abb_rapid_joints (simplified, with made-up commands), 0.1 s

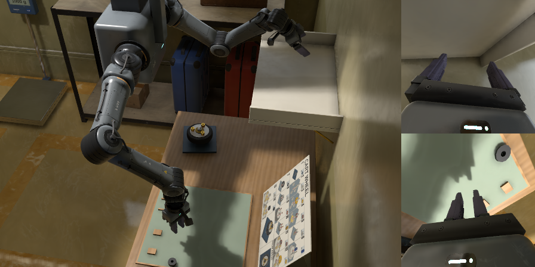R joints 74 88 -121 108 -43 -13 -41, 254 -501 83, 0 0 -100, -57 -82 0, 25. L joints 46 12 -18 97 -29 -108 42, 662 243 462, 59 38 -71, -22 93 31, 94. Torso joints 618. Base. Camera 529 -1406 1459, -14 71 -69, 98 18 -2
T_ROB_R: MoveAbsJ [73.5,88.0,-121.4,107.7,-43.4,-13.4,-41.2], v10, fine, tool0;
T_ROB_R: g_MoveTo 25.2;
T_ROB_L: MoveAbsJ [45.8,11.8,-17.6,97.1,-28.6,-107.6,42.0], v10, fine, tool0;
T_ROB_L: g_MoveTo 94.0;
Set_torso [617.7];
Set_base [0.0,0.0,0.0];

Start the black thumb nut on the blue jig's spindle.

T_ROB_R: MoveAbsJ [72.5,89.2,-120.2,100.1,-42.6,-7.5,-49.1], v400, fine, tool0;
T_ROB_L: MoveAbsJ [45.9,11.8,-17.6,97.0,-28.6,-107.6,42.1], v10, fine, tool0;
Set_base [0.0,0.1,0.0];
